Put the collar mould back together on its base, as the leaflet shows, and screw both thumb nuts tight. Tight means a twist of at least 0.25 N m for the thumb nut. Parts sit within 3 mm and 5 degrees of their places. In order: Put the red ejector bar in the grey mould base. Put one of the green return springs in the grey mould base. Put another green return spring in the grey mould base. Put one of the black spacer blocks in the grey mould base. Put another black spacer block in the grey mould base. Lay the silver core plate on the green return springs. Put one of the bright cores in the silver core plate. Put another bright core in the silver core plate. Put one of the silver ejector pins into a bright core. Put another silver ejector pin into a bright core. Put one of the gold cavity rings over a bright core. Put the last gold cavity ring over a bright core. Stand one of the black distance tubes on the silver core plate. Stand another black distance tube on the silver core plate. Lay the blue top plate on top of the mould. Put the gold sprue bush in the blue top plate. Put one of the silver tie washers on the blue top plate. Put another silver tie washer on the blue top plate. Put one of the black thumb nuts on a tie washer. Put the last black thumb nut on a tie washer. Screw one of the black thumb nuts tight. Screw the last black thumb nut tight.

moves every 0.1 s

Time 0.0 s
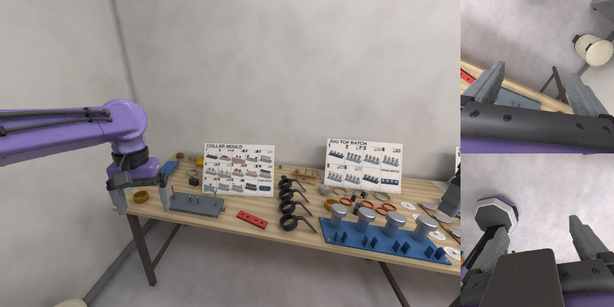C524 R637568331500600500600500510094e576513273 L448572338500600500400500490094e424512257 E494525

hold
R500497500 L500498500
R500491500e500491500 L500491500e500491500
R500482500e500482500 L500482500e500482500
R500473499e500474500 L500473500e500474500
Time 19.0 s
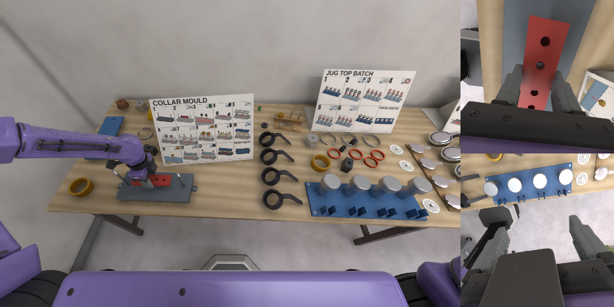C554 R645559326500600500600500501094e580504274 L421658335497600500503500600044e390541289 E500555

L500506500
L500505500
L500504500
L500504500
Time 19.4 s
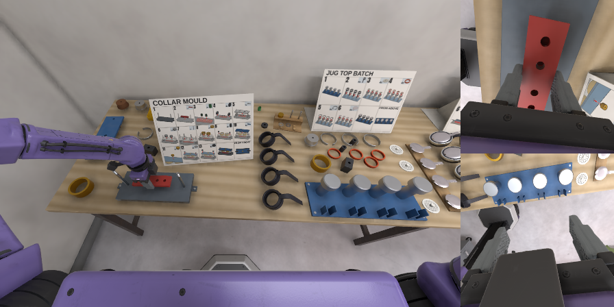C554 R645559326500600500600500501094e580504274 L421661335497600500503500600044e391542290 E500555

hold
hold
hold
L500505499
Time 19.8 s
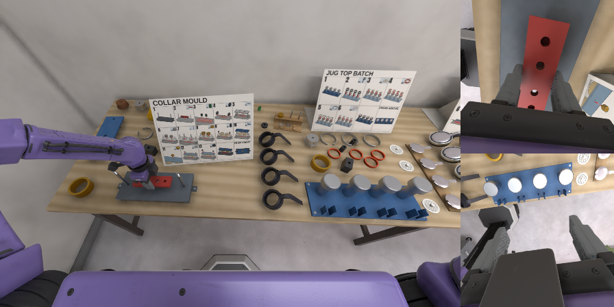C554 R645559326500600500600500501094e580504274 L421661336497600500503500600044e391543290 E500555

L500512499
L500518499
L500519500
L501516500
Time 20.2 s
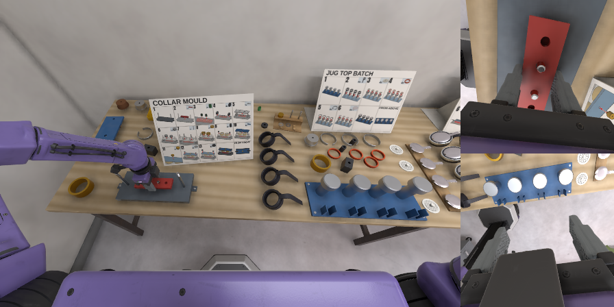C554 R645559326500600500600500501094e580504274 L421666335497600500503500600044e392546293 E500555

L500511500
L500506499
hold
hold
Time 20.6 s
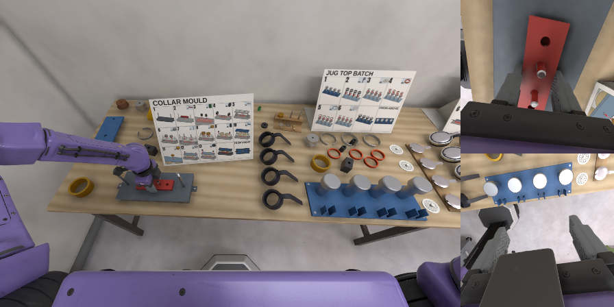C554 R645559326500600500600500501094e580504274 L421669336496600500503500600044e393547295 E500555

hold
hold
L500501500500500499514
L500501500500500499513
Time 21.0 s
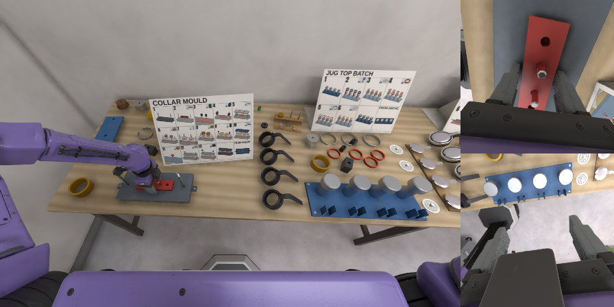C554 R645559326500600500600500501094e580504274 L421669335496600500503500600058e393547295 E500555

hold
hold
L500495500e495500496
L500487500
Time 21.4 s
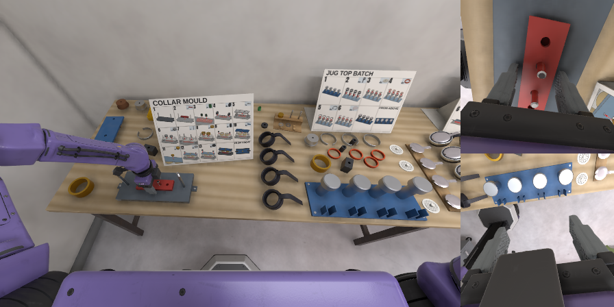C554 R645559326500600500600500501094e580504274 L421669335497600500503500600057e393547294 E500555

L500477500
L501470500500500499500
L501462499
L501452499499500498500
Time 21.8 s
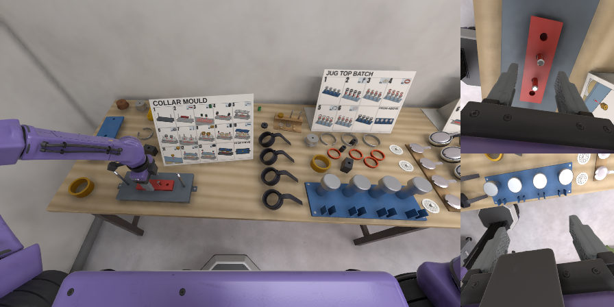C554 R645559326500600500600500501094e580504274 L421659335498600500503500600057e390543290 E500555

L500444500e486476469
L501439500499501498500e485478466
L501443499499501498500
L501451500
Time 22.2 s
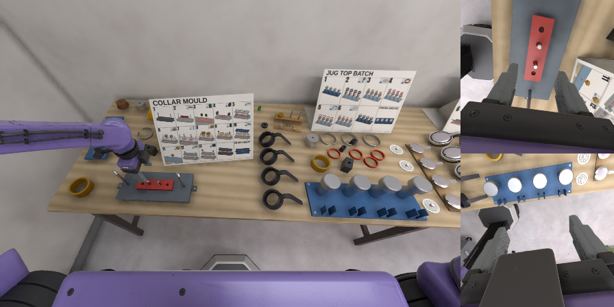C554 R645559326500600500600500501094e580504274 L421639335500600500503500600057e386535279 E500555

L500466500499500499500
L500482500
hold
hold
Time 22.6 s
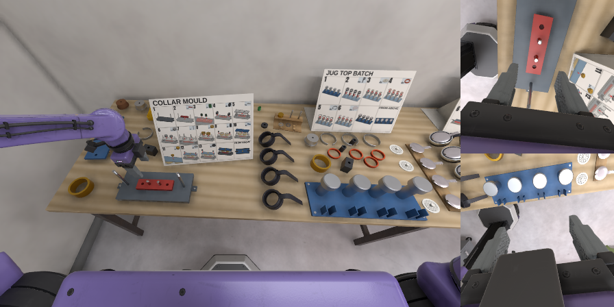C554 R645559326500600500600500501094e580504274 L421633335501600500503500600057e385532275 E500555

hold
hold
L500499500 B502500503
B507500511
B516500524
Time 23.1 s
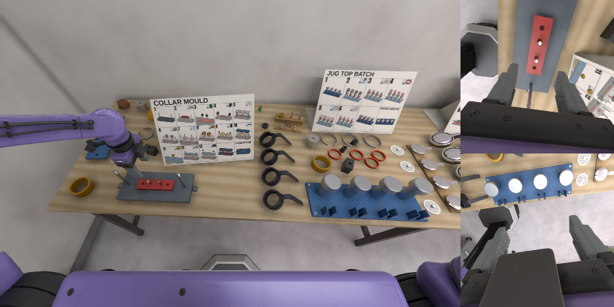C554 R645559326500600500600500501094e579504274 L421633336500600500503500600057e385532276 E500555

L499501502 B525501539
R497501506 L498502503 B533502552
L497503503 B539502562
L497502501 B545503568
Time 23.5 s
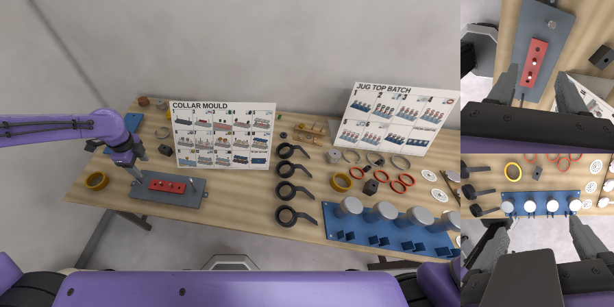C554 R645559326500600500600500501094e579504274 L421633335500600500503500600057e385532275 E500555

R498499501 B550503575
L499500499 B553504581
B554504582
B554504583
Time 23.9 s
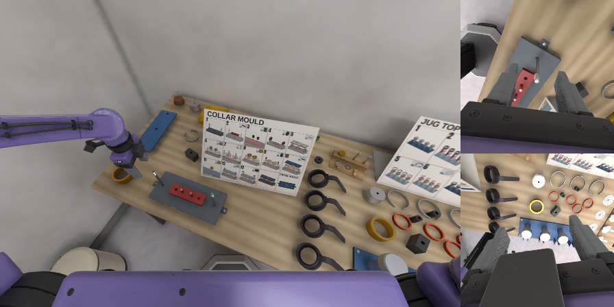C554 R645559327500600500600500501094e579504274 L420633335500600499503500600057e384532275 E500555

B552504579
B548504575
B543503567
B538502556
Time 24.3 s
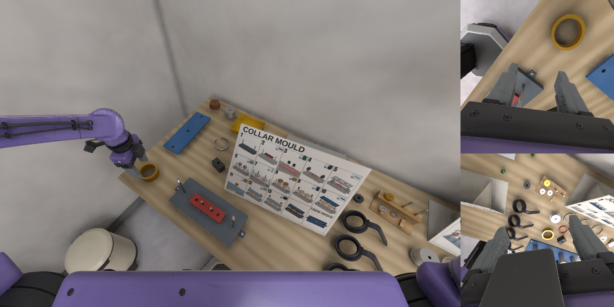C554 R645559326500600500600500501094e578504277 L421633335501600499503501600057e384532274 E500555

R501499497 B531502545
B523501535
R502500497 L501499499 B514501521
B504501510
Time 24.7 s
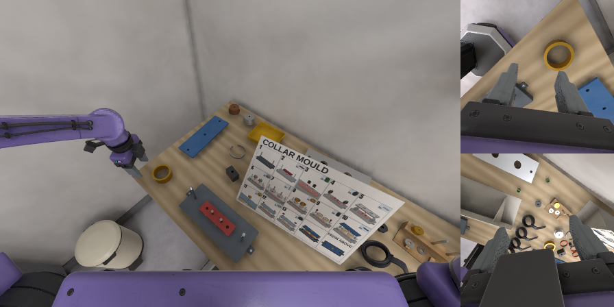C554 R645559326500600499600500501094e580504273 L421633335501600499503501600057e385532274 E500555

R502499494 L502498498 B494501513
B484500527
R500498496 L500498497 B475500547
R497498499 B467499563
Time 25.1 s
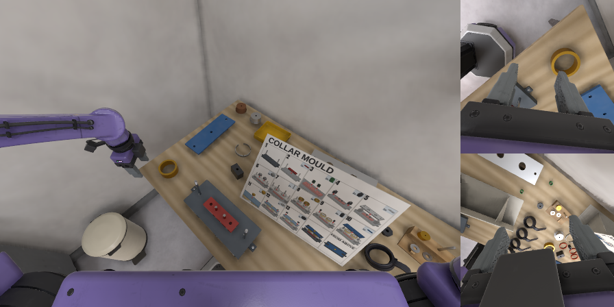C554 R645559326500600500600500501094e578504273 L421633335500600499503501600057e383532271 E500555

B461498573
R497498500 L498500498 B458497579
B458497578
L501499498 B461497572
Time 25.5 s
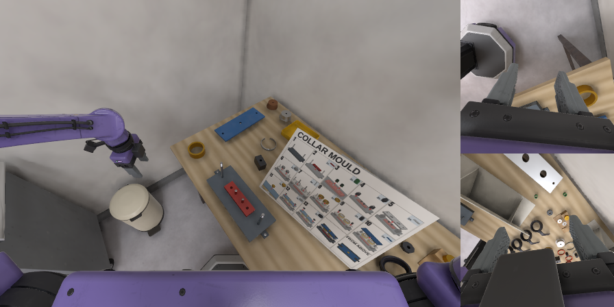C554 R645558327500600500600500501094e580504274 L421633335501600499503501600057e385532275 E500555

B467498561
R502502501 L501500501 B474499548
B484499530
R502502502 L502501503 B493499514
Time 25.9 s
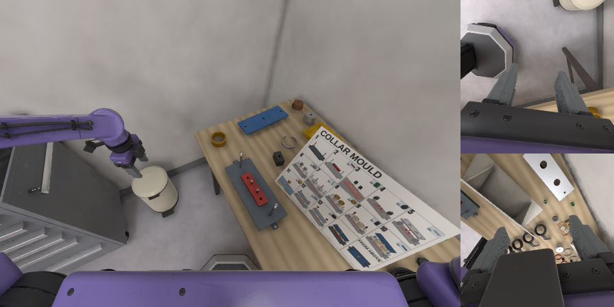C554 R645558327500600500600500501094e580504275 L421633335501600500503500600057e385532276 E500555

R502501501 L503500504500500500500
hold
R502501500
L500500499
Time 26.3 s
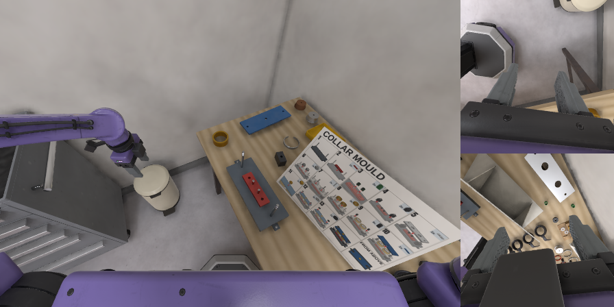C554 R645559326500600500600500501094e579504273 L421633335501600500503500600057e385532275 E500555

hold
hold
hold
L500500500
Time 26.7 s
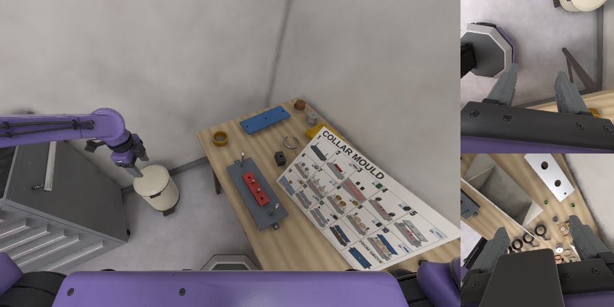C554 R645559326500600500600500501094e580504274 L421633336501600500503500600057e385532275 E500555

hold
hold
hold
R505507495500501500500 B500500500
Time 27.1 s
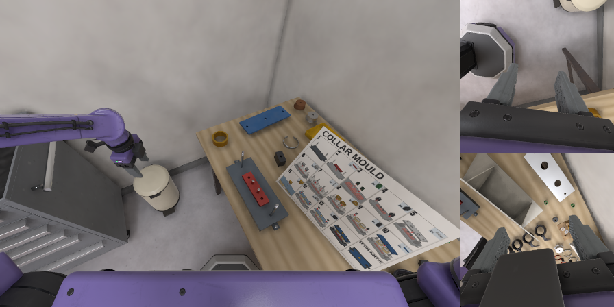C554 R645559326500600500600500501094e580504274 L421633335501600500503500600057e385532275 E500555

R511517490
R520529483500502500500
R526538477500503500500
R530544473500504500500
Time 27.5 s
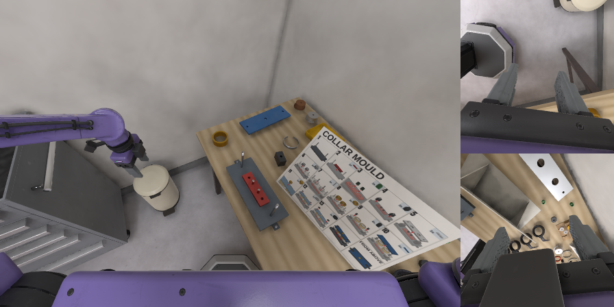C554 R649564323500600500600500499094e582505273 L421633335501600500503500600057e385532275 E500555

R532548472500504500500
R532549472500504500500
R532550472500504499460e523512504
R531551472500504499460e524514504
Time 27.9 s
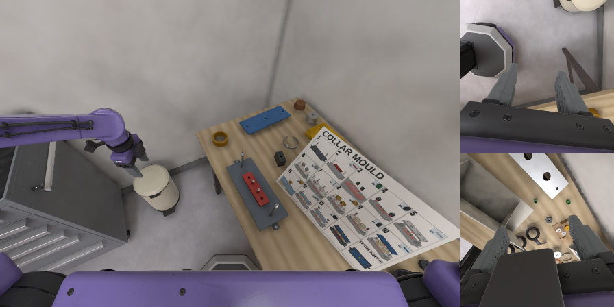C554 R661582313499600500600501494092e590508273 L421633335501600500503500600057e385532275 E500555

R531551472500504499460e526516504
R530552473500505500472e529519502
R530553473500505500500e530521502
R529554474500505499500
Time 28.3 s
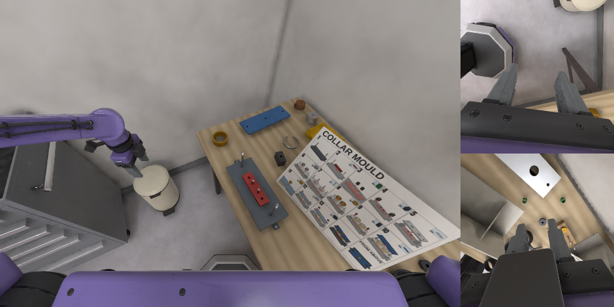C554 R671600304499600500599501489033e599514274 L421633335501600500503500600057e385532275 E500555

R529554475500504499500
R528555476500504499500
R526556477500504499500
R525558478500504499500
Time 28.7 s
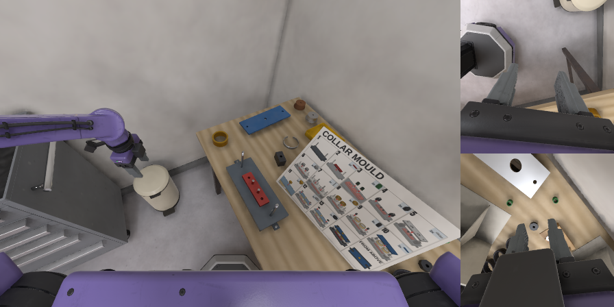C554 R680615296499600500599501485033e610523274 L421633335501600500503500600057e385532275 E500555

R523559480500504499500
R521560482500504499500
R518561484500504499500
R515560487500504499500
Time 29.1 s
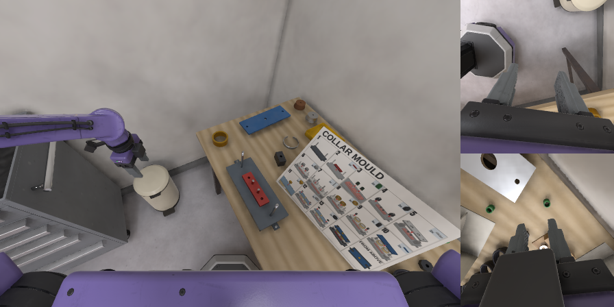C554 R687635290500600500598500480033e620536273 L421633335501600500503500600057e385532275 E500555

R512557490501504500500
R508549494501504499500
R505539496
R502524499500502499500
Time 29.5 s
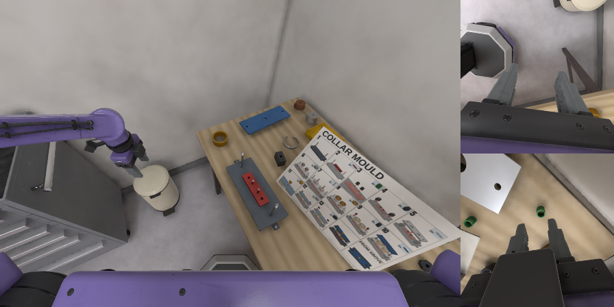C554 R691654286499600500597500476033e626549271 L421633335501600500503500600057e385532275 E500555

R501511500
hold
hold
hold
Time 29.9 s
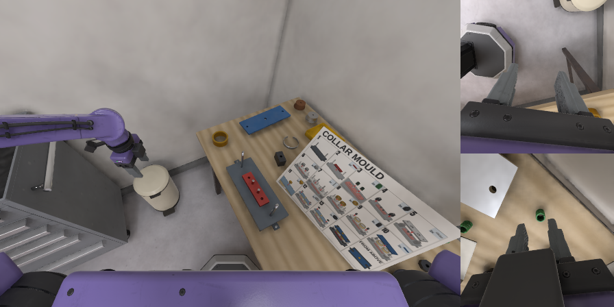C554 R691658286500600500597500475033e627551271 L421633335501600500503500600057e385532275 E500555

R502508498
R503516496
R503525495
R502528496
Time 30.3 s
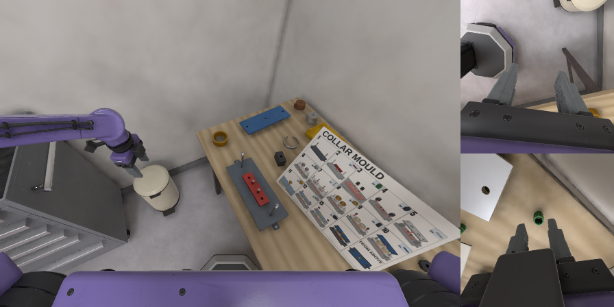C554 R692663285500600500597500475033e628555270 L421633335501600500503500600057e385532275 E500555

R501529499501500500500
R501527500
R500522500
R500515499
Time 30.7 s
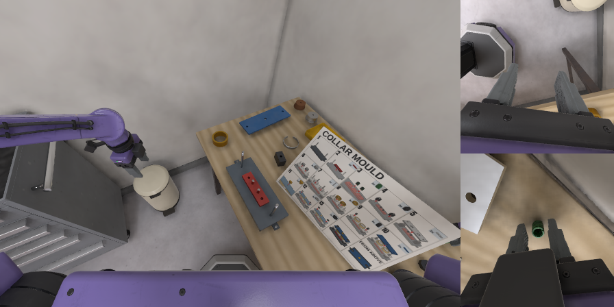C554 R692672285500600500597500475033e630563268 L421633335501600500503500600057e385532275 E500555

hold
hold
hold
R500500500
R500500500500500500467
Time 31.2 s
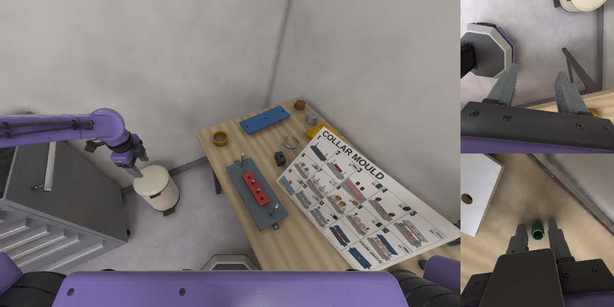C554 R692673285500600500597500475033e630565268 L421633335501600500503500600057e385532275 E500555

hold
hold
hold
R500495500
R500487500e497488504
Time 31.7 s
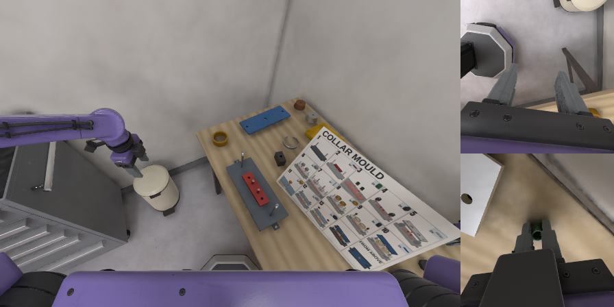C554 R692673285500600500597500475017e630564268 L421633335501600500503500600057e385532275 E500555

R500473501e494476507
R499459501
R499446501
R499437499
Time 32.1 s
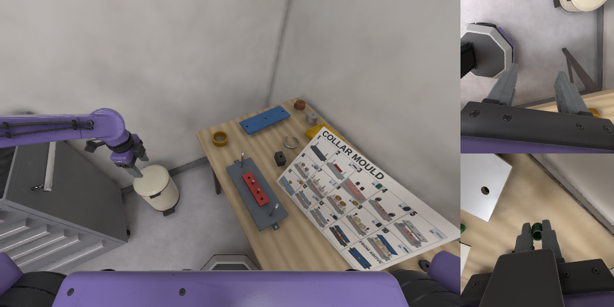C554 R692659285500600501597500475017e628555270 L421633335501600500503500600057e385532275 E500555

R500432499
R500430498
R500430499
R500430500
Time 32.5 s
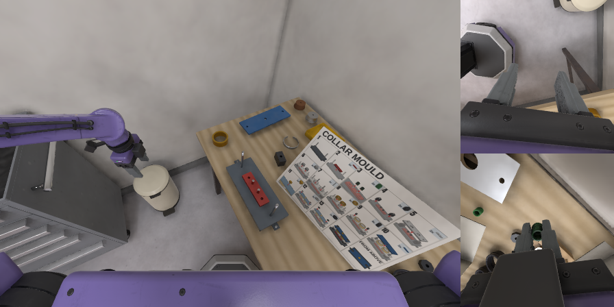C554 R692637285500600501597500475017e623539271 L421633335501600500503500600057e385532275 E500555

R499430500
R498430501
R493431503
R486433507
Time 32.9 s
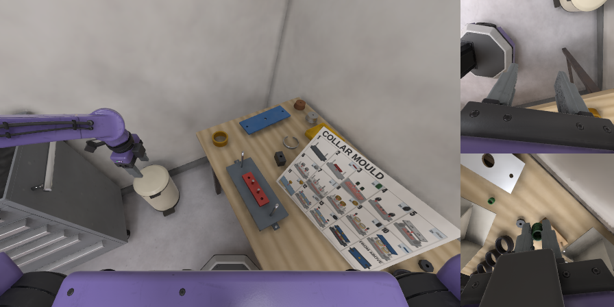C554 R691614285500600501597500475017e616527269 L421633335501600500503500600057e385532275 E500555

R475438512e467465504
R463445517
R454455522
R446465526
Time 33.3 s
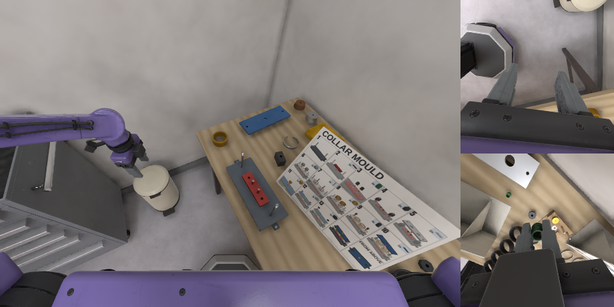C554 R680596291501600501597499475017e604515270 L421633335501600500503500600057e385532275 E500555

R441475528
R438483528
R436490528
R435495528e448484508
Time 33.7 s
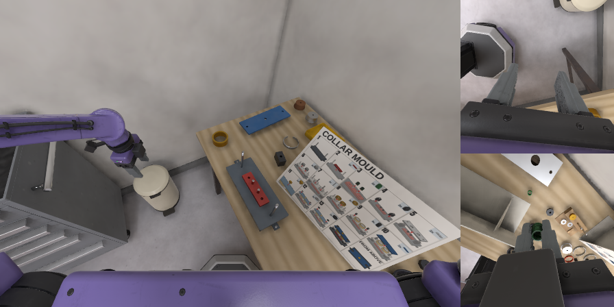C554 R660590299501600501597499475017e588506272 L421633335501600500503500600057e385532275 E500555

R434499528
R433502527
R433505526
R433508524
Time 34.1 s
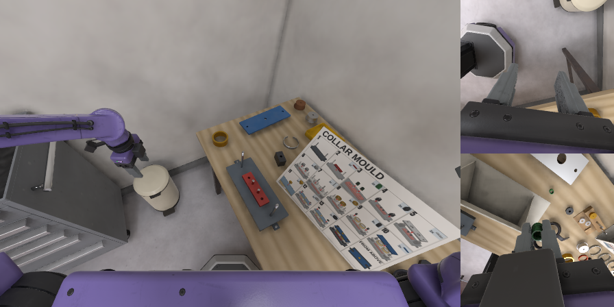C554 R641590307501600501597499475017e571502273 L421633335501600500503500600057e385532275 E500555

R433510523e452499501
R433511522
R433513521
R433514519
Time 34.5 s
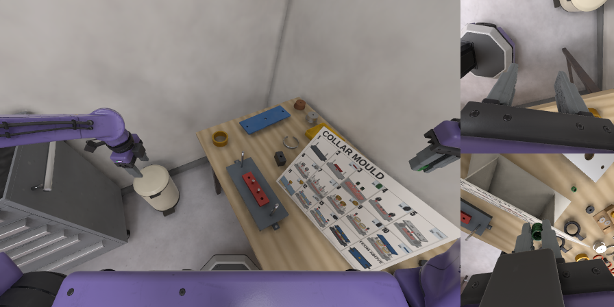C554 R617594315501600501597499475017e555502273 L421633335501600500503500600057e385532275 E500555

R433516517
R432517516e468501487
R432518515e480497482
R432520514e492493479
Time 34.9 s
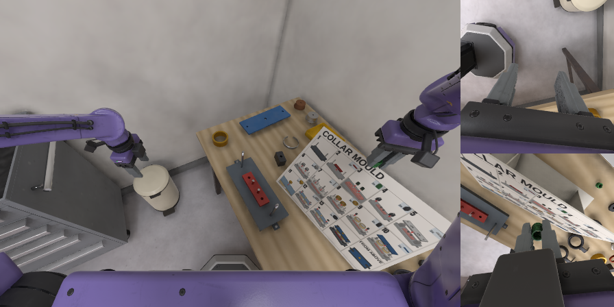C554 R597598320501600501597499474017e543503269 L421633335501600500503500600057e385532275 E500555

R433521512e501492480
R433522511e507493484
R434524511e510495491
R434526510e512497498
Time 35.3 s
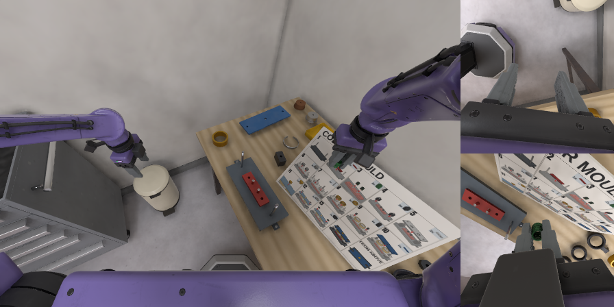C554 R573606324501600500597499474017e544500264 L421633335501600500503500600057e385532275 E500555

R435529509e512499507
R435531508e512502514
R437534508e510505522
R439537507e506510528
